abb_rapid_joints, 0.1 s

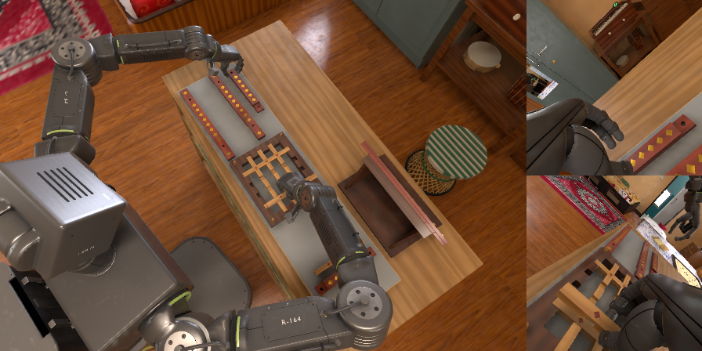R joints 97 38 -122 103 112 -29 -35, 472 -66 93, -1 0 -100, 15 99 0, 10, tips 12 28 105, 18 50 103, 3 50 102, -8 34 56, -18 33 50. L joints 90 60 -100 87 75 -45 26, 614 339 155, 0 0 -100, -99 14 0, 22, tips 12 -22 105, 19 -57 105, 5 -56 105, -8 -34 55, -17 -33 50. Torso joints 730. Base. Camera 215 -252 1041, 24 27 -93, 74 -68 -1
T_ROB_R: MoveAbsJ [97.1,38.4,-121.6,103.1,112.5,-28.9,-34.6], vmax, fine, tool0;
T_ROB_R: g_MoveTo 10.1;
T_ROB_R: Set_thumb [11.9,27.5,104.7];
T_ROB_R: Set_index [18.4,50.5,103.0];
T_ROB_R: Set_middle [3.1,50.1,102.3];
T_ROB_R: Set_ring [-8.2,33.8,55.6];
T_ROB_R: Set_little [-18.2,32.8,50.1];
T_ROB_L: MoveAbsJ [89.8,60.5,-100.0,86.5,75.0,-45.2,25.5], vmax, fine, tool0;
T_ROB_L: g_MoveTo 22.3;
T_ROB_L: Set_thumb [12.3,-21.6,104.8];
T_ROB_L: Set_index [19.5,-56.8,105.2];
T_ROB_L: Set_middle [5.2,-56.1,105.1];
T_ROB_L: Set_ring [-8.4,-33.6,55.4];
T_ROB_L: Set_little [-17.4,-32.8,49.6];
Set_torso [730.2];
Set_base [0.0,0.0,0.0];

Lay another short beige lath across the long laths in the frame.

T_ROB_R: MoveAbsJ [95.5,28.8,-122.6,98.3,108.8,-24.1,-27.0], vmax, fine, tool0;
T_ROB_R: g_MoveTo 0.0;
T_ROB_R: Set_thumb [11.8,35.5,102.6];
T_ROB_R: Set_index [18.1,47.5,102.0];
T_ROB_R: Set_middle [3.4,47.5,101.6];
T_ROB_R: Set_ring [-8.2,33.9,55.9];
T_ROB_R: Set_little [-17.9,32.6,50.7];
T_ROB_L: MoveAbsJ [89.8,60.5,-100.0,86.5,74.9,-45.1,25.6], vmax, fine, tool0;
T_ROB_L: g_MoveTo 22.0;
T_ROB_L: Set_thumb [11.8,-21.2,104.1];
T_ROB_L: Set_index [19.5,-56.9,105.2];
T_ROB_L: Set_middle [5.2,-56.2,105.1];
T_ROB_L: Set_ring [-8.5,-33.8,54.8];
T_ROB_L: Set_little [-17.9,-32.7,49.3];
Set_torso [731.7];
Set_base [0.0,0.1,0.0];
